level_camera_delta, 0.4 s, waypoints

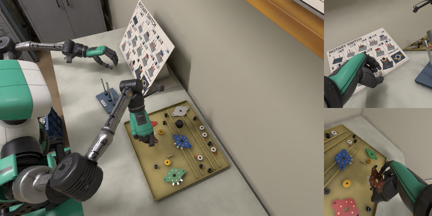R -42 724 368, 0 100 -1, 36 -1 -93, 31, tips 16 16 110, 16 78 111, 6 45 63, -10 43 56, -22 42 51. L -236 728 778, 64 75 -16, -77 63 -14, 20, tips 15 -30 124, 21 -64 125, 4 -65 125, -12 -65 122, -27 -67 109. Base. Camera 806, 2 82 58, 100 -2 0

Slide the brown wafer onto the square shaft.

R475449536501443500485t500504499i501496499m500500500r500500500l500500500 L500500500500500500501t500500500i500500500m500500500r500500500 B500500500
